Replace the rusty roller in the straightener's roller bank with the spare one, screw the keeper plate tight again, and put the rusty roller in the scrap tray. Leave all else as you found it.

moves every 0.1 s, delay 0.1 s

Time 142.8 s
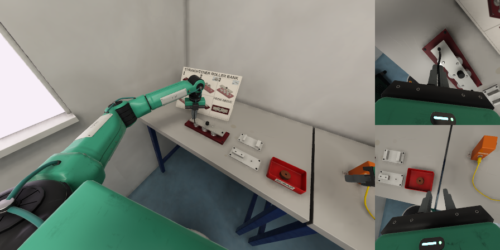C543 R632600291513590542595500470030e655560180 L510625399499600499600501506004e430582352

L498504501500499500500
L499502500
L499501500
hold
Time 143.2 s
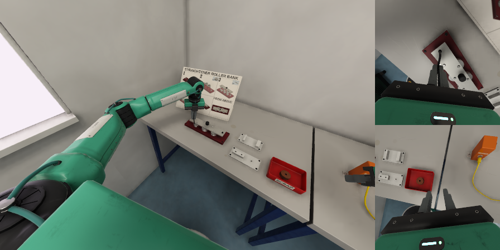C543 R632600291513590542595500470030e655560180 L510627400499600500600501508004e431582352

hold
hold
L498500499500502500500
L497500499500506500500
L495500499500510500500
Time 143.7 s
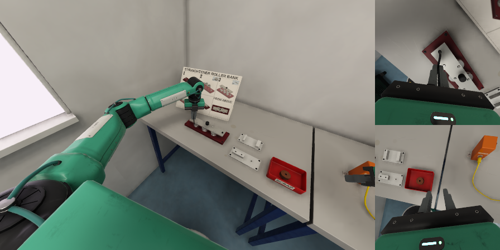C543 R632600291513590542595500470030e655560180 L510627400499600500600501501004e430582352

L494500499499515500500
L493500499499518500500
L493500499500518500500
L493500500500518500500
